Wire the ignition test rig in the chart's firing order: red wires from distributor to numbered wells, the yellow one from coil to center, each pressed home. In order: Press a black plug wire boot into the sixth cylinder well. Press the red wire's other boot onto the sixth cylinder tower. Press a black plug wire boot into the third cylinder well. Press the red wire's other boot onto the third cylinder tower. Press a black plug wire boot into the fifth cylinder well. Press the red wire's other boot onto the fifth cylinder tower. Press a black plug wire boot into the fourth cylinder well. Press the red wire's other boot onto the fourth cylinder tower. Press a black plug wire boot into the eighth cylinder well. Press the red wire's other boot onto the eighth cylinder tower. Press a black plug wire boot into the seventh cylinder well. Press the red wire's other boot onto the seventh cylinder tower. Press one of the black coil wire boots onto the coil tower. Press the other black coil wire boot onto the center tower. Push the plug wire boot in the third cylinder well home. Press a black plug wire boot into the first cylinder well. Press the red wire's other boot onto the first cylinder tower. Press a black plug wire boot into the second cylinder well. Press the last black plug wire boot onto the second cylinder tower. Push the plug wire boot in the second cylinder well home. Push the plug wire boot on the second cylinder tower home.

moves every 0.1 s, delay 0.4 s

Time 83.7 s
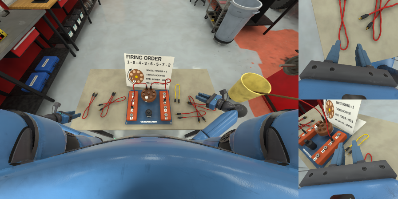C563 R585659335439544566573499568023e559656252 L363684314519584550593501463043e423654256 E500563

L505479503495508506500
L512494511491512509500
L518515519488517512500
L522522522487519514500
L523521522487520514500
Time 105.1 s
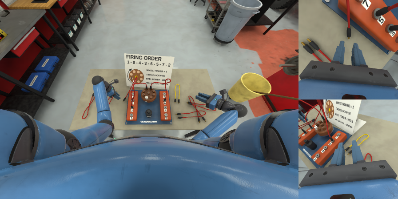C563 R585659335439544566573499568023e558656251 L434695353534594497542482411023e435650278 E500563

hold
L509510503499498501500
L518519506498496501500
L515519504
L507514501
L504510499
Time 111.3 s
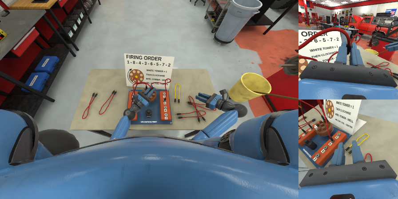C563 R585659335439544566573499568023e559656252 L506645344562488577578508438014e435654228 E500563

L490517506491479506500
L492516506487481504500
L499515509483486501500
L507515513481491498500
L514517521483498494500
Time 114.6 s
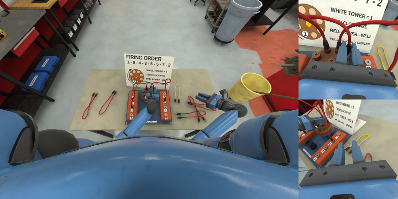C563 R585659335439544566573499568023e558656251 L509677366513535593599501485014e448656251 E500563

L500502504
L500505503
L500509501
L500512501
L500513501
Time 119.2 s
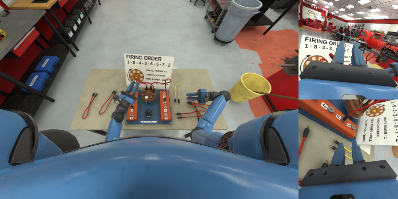C563 R574679346421554528469425558023e569652267 L476631345545473585587492451023e441651217 E500563

R502514502513479489500 L458521512492507515500
R505513500513479489500 L456518505490506516500
R507512499513479489500 L455516497488505518500
R509510498513478489500 L455515488486503517500
R511508498514478490500 L455514481484502515500
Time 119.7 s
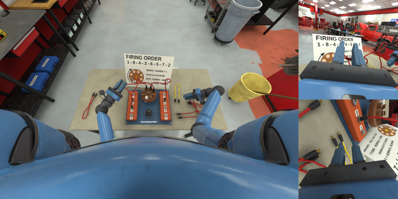C563 R573687348426566513436425518023e570650273 L454641354559482579580504440023e449655234 E500563

R512505497514478490500 L458515475483501513500
R513503496514478490500 L461517470482500510500
R514501496514479490500 L469515470484500506500
R514499495514479490500 L478511473487499503500
R514497495514478490500 L488506482492499502500
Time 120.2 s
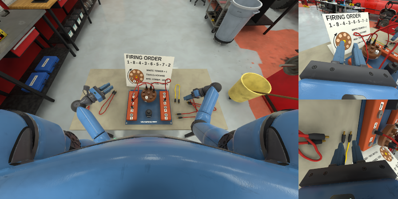C563 R576693348438578503425441471023e571649277 L429651351565520573572512432023e442656250 E500563

R515496494514478491500 L497502493497500501500
R515496494513478491500
R515495494512477490500
R513498494511478490500 L501499500
R509502494510480490500
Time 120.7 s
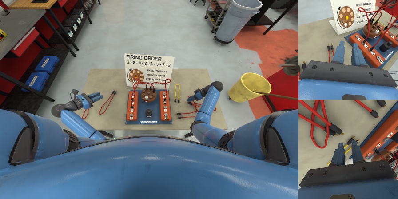C563 R584693346453588503437469429023e570650275 L413658337561545565573501431023e438656252 E500563

R506503496508486493500
R502502498503494497500
hold
R500500500500500500500
R500500501500500500497
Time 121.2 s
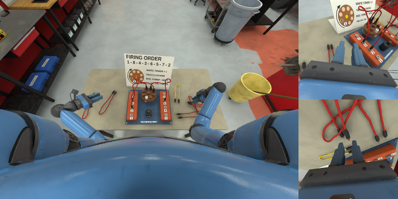C563 R590692342468595507470497405023e567652271 L414658337561546565572501431023e438656252 E500563

R501504500500500500507
R501510500
R501515500500500499500
R502516500
R501515499500501499500
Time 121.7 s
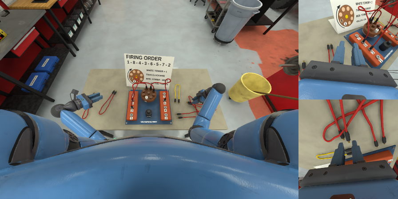C563 R591693341470595508475500403023e567652270 L414658337561546565572501431023e438656252 E500563

R499514500
R496512501
R496510501
R497507501
R498505501
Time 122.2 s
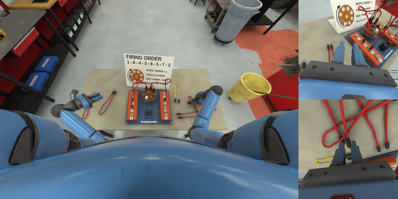C563 R592700341471596508475500403020e566652269 L414658337561546565572501431023e438656252 E500563

R499503500
hold
R499500500500500500480
hold
hold
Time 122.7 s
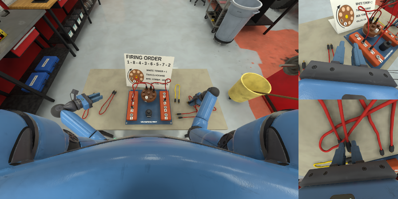C563 R590705342472596508475500403020e566653269 L414658337561546565572501431023e438656252 E500563

hold
hold
hold
hold
hold
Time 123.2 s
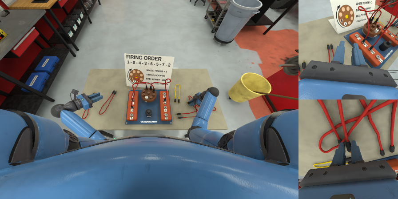C563 R590706342472596508475500403019e565653269 L414658337561546565572501431023e438656252 E500563

hold
hold
R510491497
R520482494
R524480494
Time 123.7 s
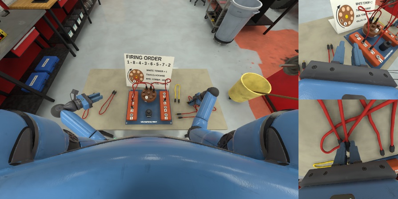C563 R590706342472596508475500403014e565653269 L414658337561546565572501431023e438656252 E500563

R525483494
R528487493
R529489492
R530489492
R531490492
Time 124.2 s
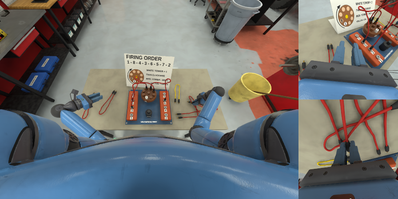C563 R597700340472596508475501403014e568652270 L414658337561546565572501431023e438656252 E500563

R530491492
R527492493
R516495496
hold
hold
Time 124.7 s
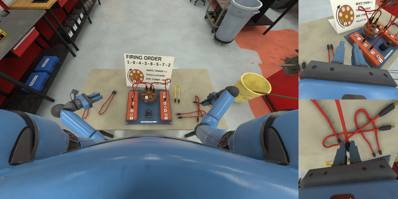C563 R613693336472596508475500403014e576649272 L414658337561546565572501431023e438656252 E500563

hold
hold
R505485504505499492500
R510471509509498484500
R514468511509497479500
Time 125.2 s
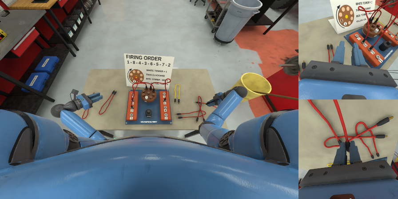C563 R620691334472596508475500403014e580648274 L414658337561546565572501431023e438656252 E500563

R517469512509497476500
R519469513508497474500
R519469513507497473500
R517468512506498473500
R514467510506498473500
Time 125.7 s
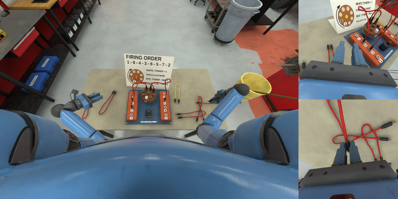C563 R624682337491598517479515403014e576649272 L414658337561546565572501431023e438656252 E500563

R511466509506497472500
R507466507505497472500
R502466505506497473500
R498467504507497474500
R492469503507496474500
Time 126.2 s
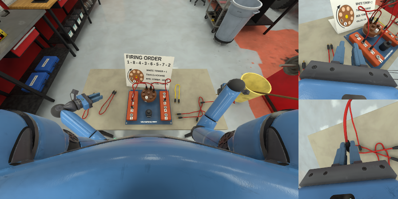C563 R633664343538587530497534406014e569652269 L414658337561546565572501431023e438656252 E500563

R485472503508494475500
R477477505509492477500
R472483505509490479500
R481492503506493487500
R493498501502497496500
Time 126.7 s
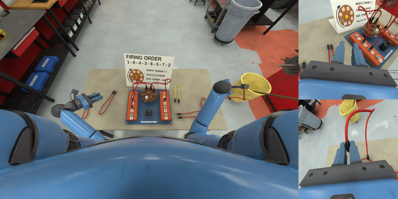C563 R633646346573554542522539411014e559655260 L414658337561546565572501431023e438656252 E500563

hold
hold
hold
hold
hold
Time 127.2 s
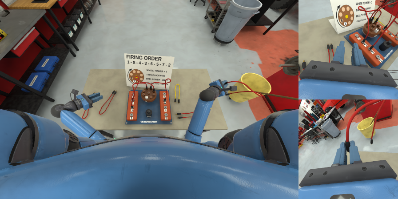C563 R623639348579526556544539419014e553656247 L414658337561545565572501431023e438656253 E500563

hold
hold
hold
hold
hold
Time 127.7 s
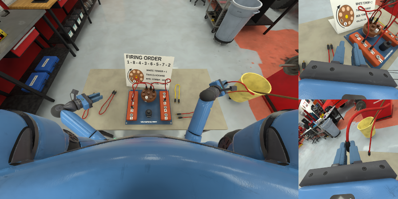C563 R623639348579526556544539419014e552656247 L414658337561546565572501431023e438656252 E500563

hold
hold
hold
hold
hold
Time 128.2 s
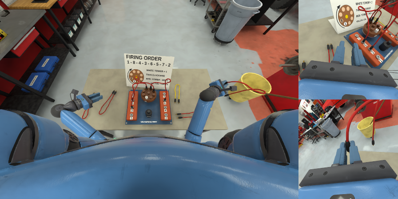C563 R623639348579526556544539419014e552656247 L414658337561546565572501431023e438656252 E500563

hold
hold
hold
hold
hold
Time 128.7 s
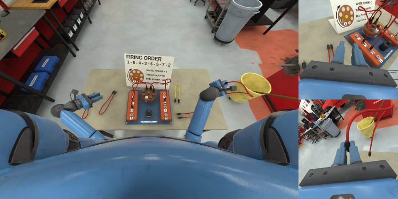C563 R623639348579526556544539419014e552656247 L414658337561546565572501431023e438656252 E500563

hold
hold
hold
hold
hold
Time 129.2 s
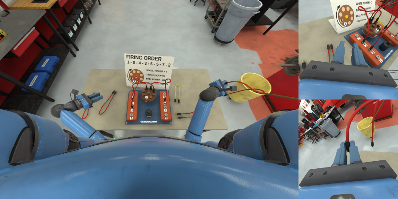C563 R623639348579526556544539419014e552656247 L414658337561546565572501431023e438656252 E500563

hold
hold
hold
hold
hold
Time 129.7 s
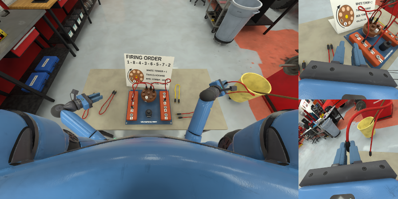C563 R623639348579526556544539419014e552656247 L414658337561546565572501431023e438656252 E500563

hold
hold
hold
hold
hold
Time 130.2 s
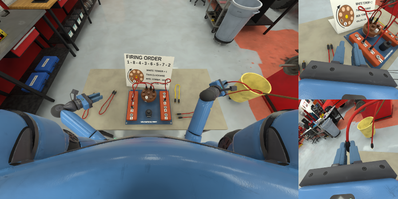C563 R623639348579526556544539419014e552656247 L414658337561546565572501431023e438656252 E500563

hold
hold
hold
hold
hold
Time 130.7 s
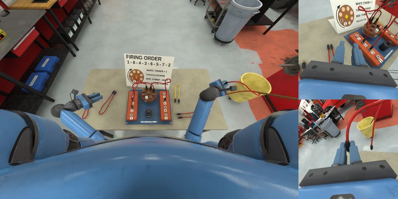C563 R623639348579526556544539419014e552656247 L414658337561546565572501431023e438656252 E500563

hold
hold
hold
hold
hold
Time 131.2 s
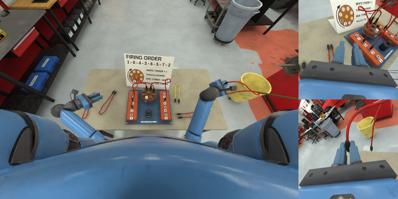C563 R623639348579526556544539419014e552656247 L414658337561546565572501431023e438656252 E500563

hold
hold
hold
hold
hold
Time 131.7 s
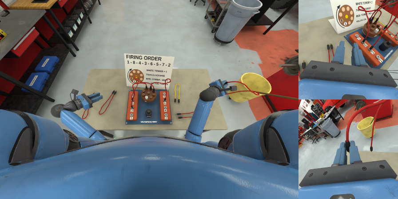C563 R623639348579526556544539419014e552656247 L414658337561546565572501431023e438656252 E500563

R489498503503497495500
R477498507505492491500
R468508512506487489500
R462519515506483489500
R459524516505480490500
R459525517504478492500
R460525517503477493500
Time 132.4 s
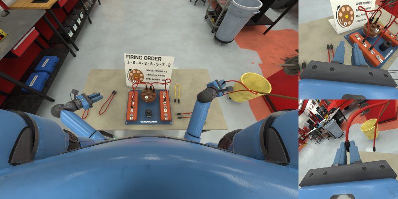C563 R618639349577519561551539423014e551656243 L414658337561546565572501431023e438656252 E500563

R462524516503476493500
R463521514504476493500
R464519511505477494500
R465518507505477494500
R466518503506477493500
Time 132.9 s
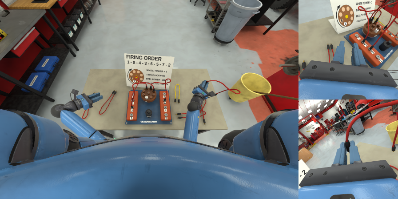C563 R597651358551501586581533452014e548655231 L414658337561546565572501431023e438656252 E500563

R467521499506478493500
R468523496505478493500
R467525493502477492500
R466526489500476491500
R465524485499476491500
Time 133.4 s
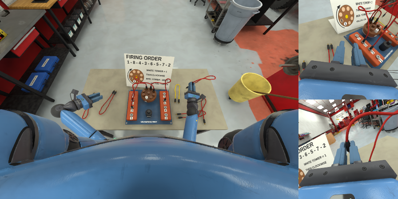C563 R578662363509489599597524494014e547655232 L414658337561546565572501431023e438656252 E500563

R465519482498476490500
R467514477497475489500
R470511473496475489500
R474509469496475489500
R477509466495476489500
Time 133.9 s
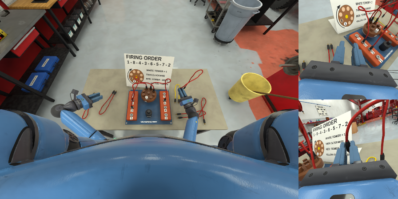C563 R559675358464487593593509537014e547656236 L414658337561546565572501431023e438656252 E500563

R479511464493477488500
R481512464492478488500
R480514473492482489500
R480514483494487492500
R488508492497493496500
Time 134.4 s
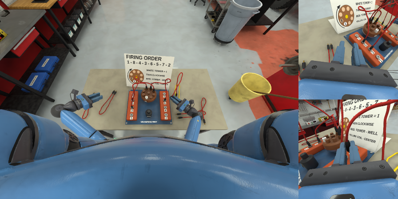C563 R543682343426505567567497574014e547656238 L414658337561546565572501431023e438656252 E500563

hold
R500500501
hold
hold
hold
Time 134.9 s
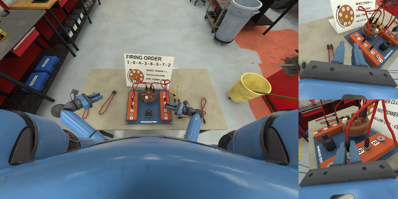C563 R533689330413525542543498590014e547656237 L414658337561546565572501431023e438656252 E500563

hold
hold
hold
R500505499
R500510499
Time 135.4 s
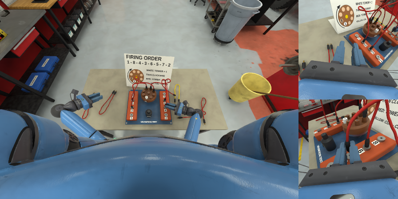C563 R533689330413525542543499590014e547656238 L414658337561546565572501431023e438656252 E500563

R502508498
R503503497
R503503499
R502503501
R500503502
R498504501499500498500
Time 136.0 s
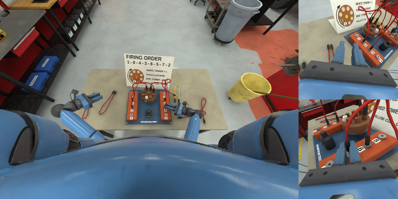C563 R533691330413524542543498590014e547656238 L414658337561546565572501431023e438656252 E500563

R499506501
R500508500
hold
hold
hold
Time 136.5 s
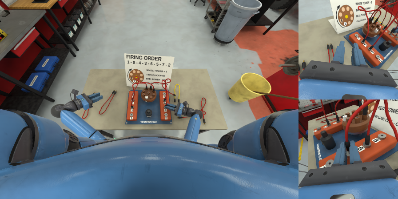C563 R534691331412525542542498591014e548656239 L414658337561545565572501431023e438656253 E500563

hold
hold
hold
hold
hold
hold
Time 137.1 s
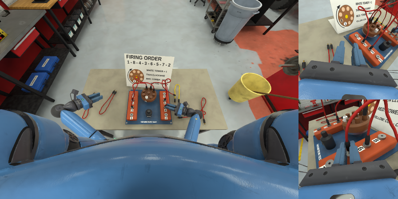C563 R534691331412523542542498591014e548656239 L414658337561545565572501431023e438656253 E500563

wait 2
R499501500
R499496500
R500495499
R501497499
R500502499
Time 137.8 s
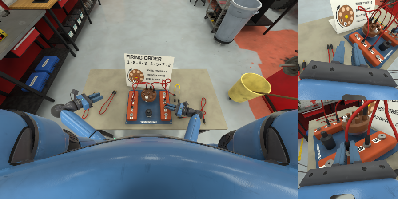C563 R534691331412523542543498590014e548656239 L414658337561545565572501431023e438656253 E500563

R499505499
R500505498
R502503498
R502503499
R502503502
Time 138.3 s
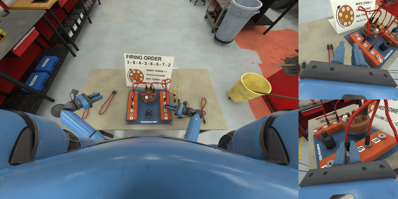C563 R534691330413526541542499591014e547656238 L414658337561546565572501431023e438656252 E500563

R500503502
R498504502
R499506501
R501508500
hold
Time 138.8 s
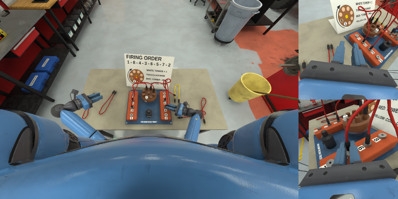C563 R534691330412525541542499591014e548656239 L414658337561545565572501431023e438656253 E500563

R500508501
hold
hold
hold
hold
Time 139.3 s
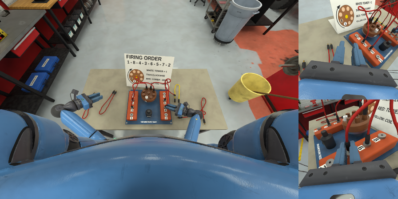C563 R535692330412523542542498591014e548656239 L414658337561545565572501431023e438656253 E500563

hold
hold
hold
hold
hold
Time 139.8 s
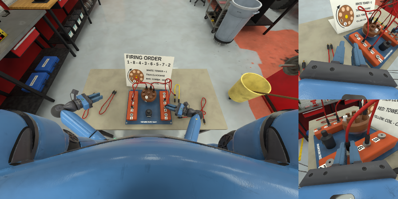C563 R535692330412523542542498591014e548656240 L414658337561545565572501431023e438656253 E500563

hold
R499502500
R499497501
R498496501
R497497501
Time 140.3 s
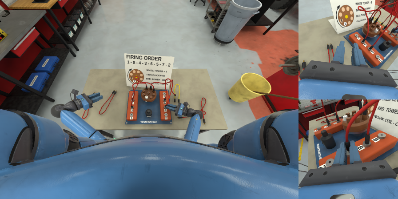C563 R535692330412523542542498591014e548656240 L414658337561545565572501431023e438656253 E500563

R497501500
R498504499
R500504498
R501503498
R502503500
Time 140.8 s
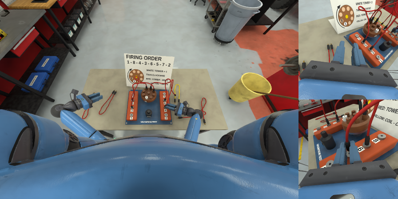C563 R534690330413526541542499591014e547656237 L414658337561546565572501431023e438656252 E500563

R501504502
R499504502
R497505502
R499506501
R501508500
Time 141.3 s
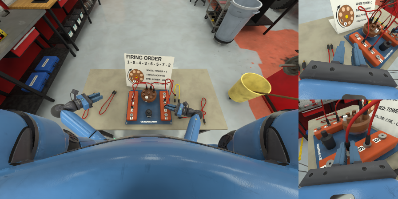C563 R534691330412525541542499591014e548656238 L414658337561545565572501431023e438656252 E500563

hold
R500509500
hold
hold
hold
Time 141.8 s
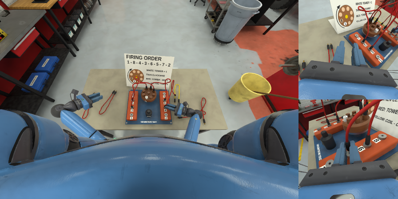C563 R534691330412523542542498591014e548656239 L414658337561545565572501431023e438656253 E500563

hold
hold
hold
hold
hold
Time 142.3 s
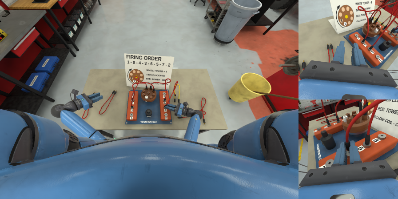C563 R534691330412523542542498591014e548656239 L414658337561545565572501431023e438656253 E500563

R499507501
R498502501
R499497501
R501495500
R504496498
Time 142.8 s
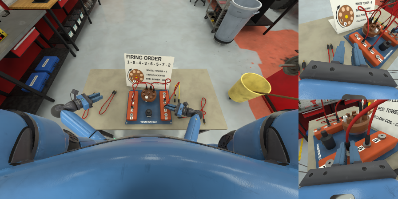C563 R534691330412523542542498590014e548656239 L414658337561545565572501431023e438656253 E500563

R503501498
R500505499
R500504498
R501502497
R502502499
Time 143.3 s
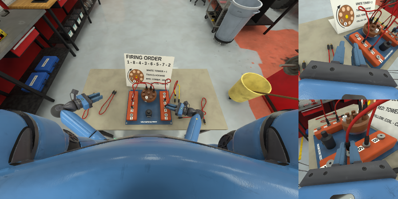C563 R535690329413526541543499590014e547656237 L414658337561546565572501431023e438656252 E500563

R502502502
R499502502
R497503502
R498505500
R500506500
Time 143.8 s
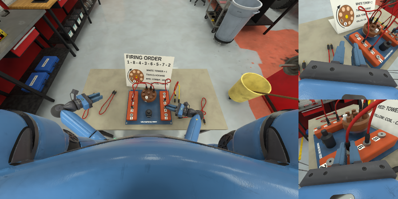C563 R535692329412525541542499591014e547656238 L414658337561546565572501431023e438656252 E500563

R500507500
hold
hold
hold
R498506500
